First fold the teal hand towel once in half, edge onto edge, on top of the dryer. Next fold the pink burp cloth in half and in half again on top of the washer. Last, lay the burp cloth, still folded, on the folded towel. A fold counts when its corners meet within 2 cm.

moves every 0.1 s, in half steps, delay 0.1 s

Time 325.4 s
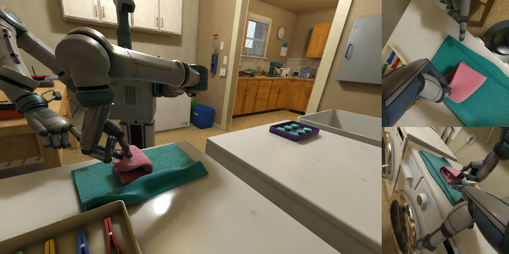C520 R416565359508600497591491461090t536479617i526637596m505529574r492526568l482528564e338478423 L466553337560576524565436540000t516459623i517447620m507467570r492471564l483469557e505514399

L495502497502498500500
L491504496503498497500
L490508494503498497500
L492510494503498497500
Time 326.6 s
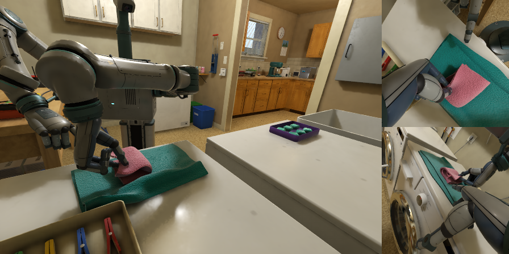C520 R416565359508600497591491461090t536479617i526637596m505529574r492526568l482528564e338478423 L464558336563570533560429537000t516459623i517447620m507467570r492471564l483469557e497515396

hold
Lt501482492i502514494m500500501r499500500l500500501
Lt500495496i500503499m500498505r500500504l500500502
Lt500509499i499489502m500500511r499499511l500499508
Lt500514500i498485503m499497514r500499508l500498512
Lt500514500i498483502m499497511r499498509
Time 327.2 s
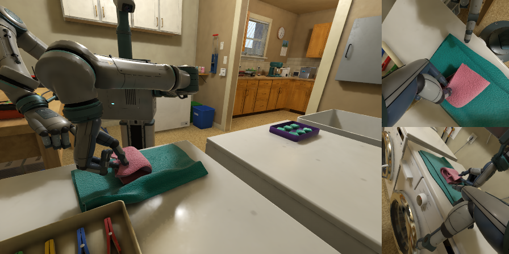C520 R416565359508600497591491461090t536479617i526637596m505529574r492526568l482528564e338478423 L464558336563571533560429537000t515462622i517445621m507466575r492471568l482469559e497515396

Lt500509500i499491501r500499503l500500505
Lt500503500i500498500r500499503l500499504
Lm500500501l500499502
L500500502l500499502
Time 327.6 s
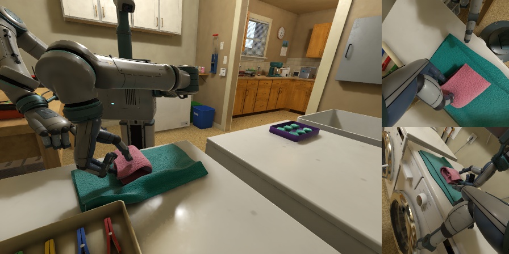C520 R416565359508600497591491461090t536479617i526637596m505529574r492526568l482528564e338478423 L464558336563571533560429537013t515475622i515431623m506463586r492469577l482468569e497515396

L502498501
L502496501
L502496501
L502498501
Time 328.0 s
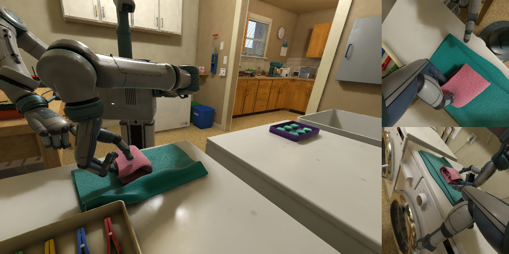C520 R416565359508600497591491461090t536479617i526637596m505529574r492526568l482528564e338478423 L464557336563571533560429537012t515474622i515431623m506464587r492469578l482468570e498514397

L504498501
L502498501
L502498501
L500498500
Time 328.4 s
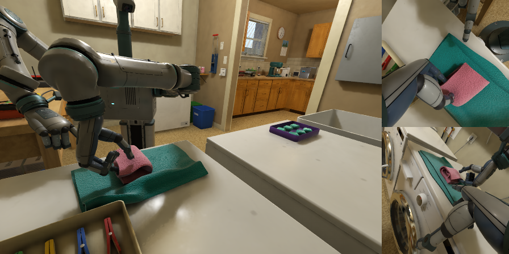C520 R416565359508600497591491461090t536479617i526637596m505529574r492526568l482528564e338478423 L465557336563571533560429537012t515474622i515431623m506464587r492469578l482468570e498514397

L495498497500500502500
L490500494e488508495
L488500493
L488498493498500500500
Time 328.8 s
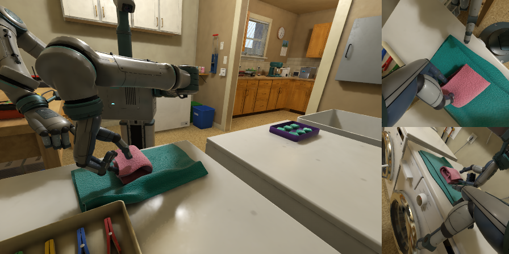C520 R416565359508600497591491461090t536479617i526637596m505529574r492526568l482528564e338478423 L463556336562571533561430537012t515474622i515431623m506464587r492469578l482468570e497515396

L488496493
L488496493499500502500
L485496491
R500500500 L485496491499500502500
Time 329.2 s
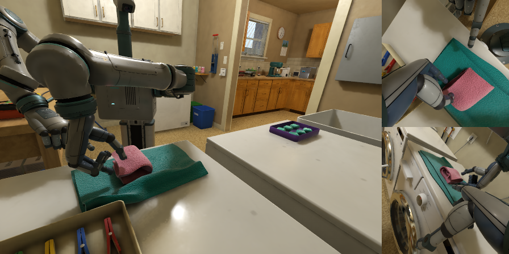C520 R416565359508600497591491461090t536479617i526637596m505529574r492526568l482528564e338478423 L461556334561572532561431538012t515474622i515431623m506464587r492469578l482468570e494515396

L484492492497502503500
L482488492
L482486492497502503500
L484490496
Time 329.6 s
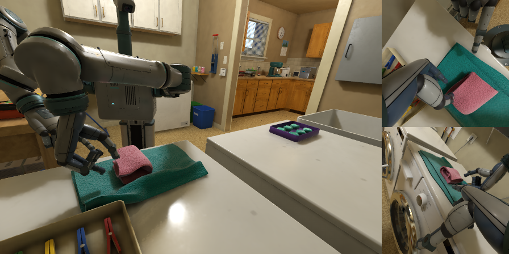C520 R416565359508600497591491461090t536479617i526637596m505529574r492526568l482528564e338478423 L458554332561573531563432538012t515474622i515431623m506464587r492469578l482468570e491514395

L493496498
hold
hold
hold
R496472499t481511505i496476518m499525537r497519540l497515530 L501474504497498505500t500512500i500487500
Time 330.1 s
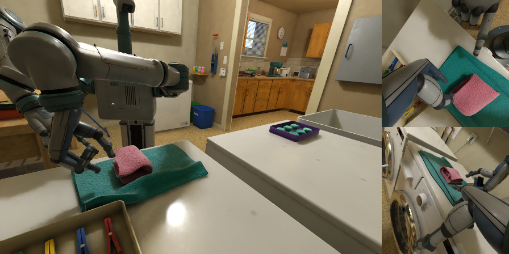C520 R416565359508600497591491461090t536479617i526637596m505529574r492526568l482528564e338478423 L456553331560574529564433539012t515474622i515431623m506464587r492469578l482468570e489513395

R489444499i495472521m499576549r495561555l492553541 L503444505494496510500t500525500i500475499e518480508
R486430501498500500500t484510504r493576544l490570529 L507426513491492515500t500533500i500468496e530474511
R484428500t493504501i498484508r498556516l493556508e500478539 L512424522492488516500e544468518
R478432495500502500500r500526498l499525495 L524426531490480519500t500514499e565468527
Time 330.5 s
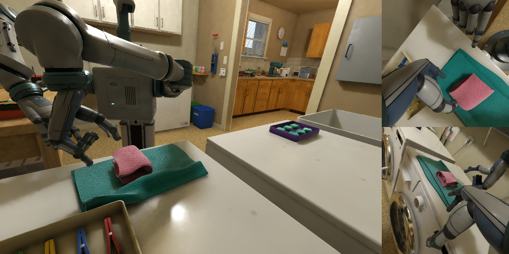C520 R414557359508600497591491461090t519488621i522615614m504570621r489559618l476556602e337475428 L456545332556578528566438542037t515490623i515414623m506464587r492469578l482468570e493510397

R476444494500504498500r501511497l500508496 L536432538490474519500
R478456495500506498500l500506497 L544444545490470519500
R478462495500506498500 L547452548490468519500
R478466493499508496500 L552460551490468517500
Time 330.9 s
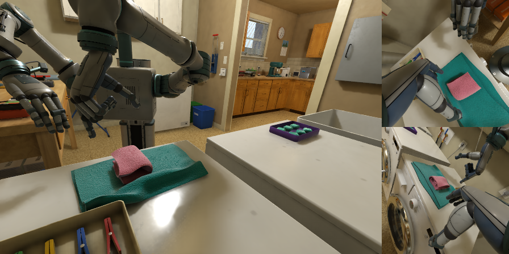C520 R410544358509599495590489459093t515490622i521604619m504605623r487603621l472598600e336473436 L461530340540587529566451557064t515510622i515397619m506464587r492469578l482468570e509503404

R480470493499508496500 L554466552491468515500e579500559
R482472494497508497500e479512514 L553472555491468513500e573506562
R482474494498506499500e465524509 L553476557488468511500e570508567
R483476496500506498500e466526502 L554478561488468509500e566512572
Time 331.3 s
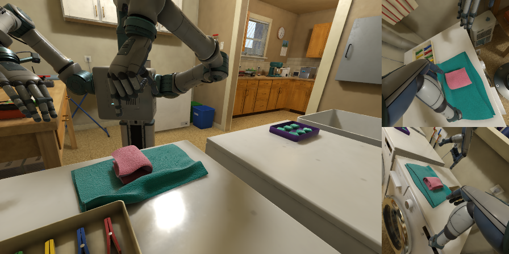C520 R405536356512599493587486453093t515490622i521604619m504605623r487606620l472602598e332474440 L473521353520594528553466578065t515510622i515397619m506464587r492469578l482468570e527503418

R484476496500506498500e470524503 L555478563485466508500e560516576
R487478497500506498500e474522504 L555482563487466505500
R487480497498508499500e478520503 L557486564487468505500
R488484495498508499500e483516504 L557492564486468503500
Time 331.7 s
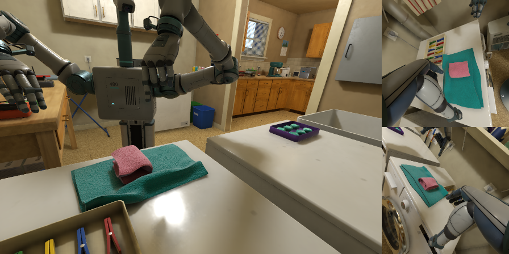C520 R402531356513599492585485450093t515490622i521604619m504605623r487606620l472602598e326479440 L483517365509597522536477590065t515510622i515397619m506464587r492469578l482468570e540506434

R491488496500506498500e486514503 L552494561488470501500
R495492497e492508502 L532498537494482501500
L511500510500494500500
R498502499500500500500 L500500498
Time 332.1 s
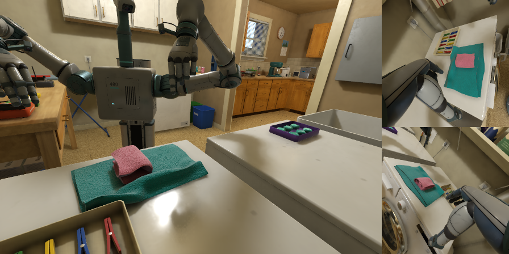C520 R400528355514599490582483446093t515490622i521604619m504605623r487606620l472602598e323482441 L494516378502599513515487598065t515510622i515397619m506464587r492469578l482468570e547513448

hold
hold
hold
hold
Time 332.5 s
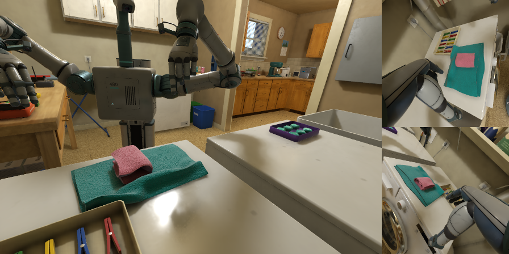C520 R399528355514598490582483446093t515490622i521604619m504605623r487606620l472602598e322482441 L494516378502599513514486598065t515510622i515397619m506464587r492469578l482468570e547512448

hold
hold
hold
hold
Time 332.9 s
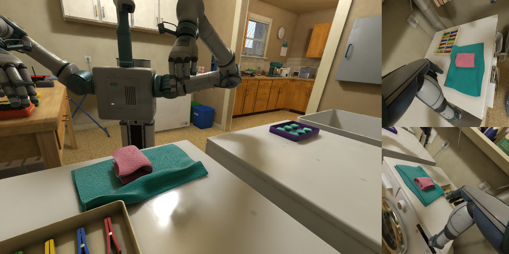C520 R399528355514599490582483446093t515490622i521604619m504605623r487606620l472602598e322482441 L494516378502599514514486598065t515510622i515397619m506464587r492469578l482468570e547512448

hold
hold
hold
hold
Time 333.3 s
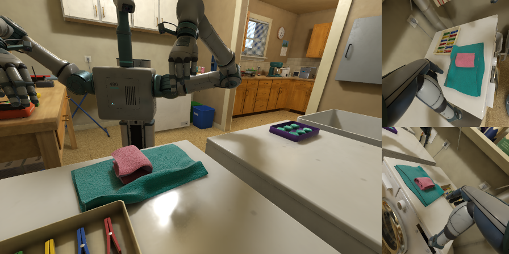C520 R399528355514599490582483446093t515490622i521604619m504605623r487606620l472602598e323482441 L494516378502599514514486598065t515510622i515397619m506464587r492469578l482468570e547512448

hold
hold
hold
hold
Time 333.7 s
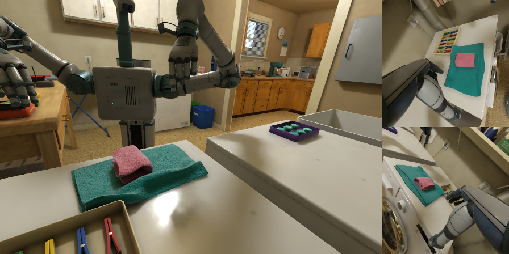C520 R399528355514599490582483446093t515490622i521604619m504605623r487606620l472602598e323482441 L494516378502599514514486598065t515510622i515397619m506464587r492469578l482468570e547512448

done
